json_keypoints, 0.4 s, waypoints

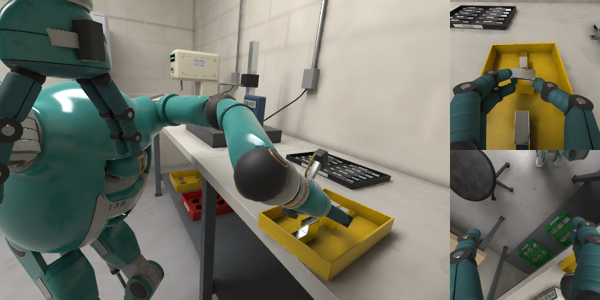R 350 -286 1078, 0 0 -100, 0 100 0, 126, tips 0 -75 146, 12 74 147, -12 74 147. L 648 -4 938, 51 71 -49, 78 -62 -7, 26, tips 0 19 143, 12 -26 146, -12 -21 145. Camera 567 -442 1165, -30 91 -29, 94 33 5
{"right": {"points": [349.7, -285.7, 1197.7, 349.9, -358.6, 1077.6, 350.0, -212.5, 1077.7], "thumb": [0.0, -74.9, 145.6], "index": [11.5, 73.6, 146.7], "middle": [-11.5, 73.6, 146.7]}, "left": {"points": [586.9, -88.7, 996.9, 666.0, -17.9, 936.6, 630.2, 10.3, 939.9], "thumb": [0.0, 19.3, 143.0], "index": [11.5, -26.1, 146.2], "middle": [-11.5, -20.9, 145.4]}}

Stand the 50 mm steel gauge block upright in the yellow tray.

{"right": {"points": [349.6, -286.1, 1196.8, 349.6, -359.1, 1076.8, 349.7, -213.0, 1076.9]}, "left": {"points": [587.2, -88.8, 984.1, 660.2, -13.9, 923.4, 636.0, 5.1, 925.6], "thumb": [0.0, -6.5, 130.0], "index": [11.5, 1.8, 135.3], "middle": [-11.5, 0.3, 136.3]}}
